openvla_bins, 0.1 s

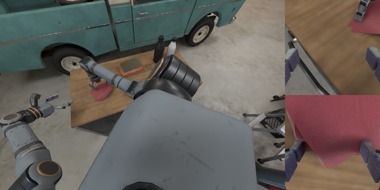R -323 -71 744, -4 47 88, -82 49 -30, 93. L -495 21 610, 29 -44 85, 94 29 -17, 106. Camera 636, 0 -47 -88

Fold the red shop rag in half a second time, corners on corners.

128 128 128 128 128 128 227 128 128 128 128 128 128 255
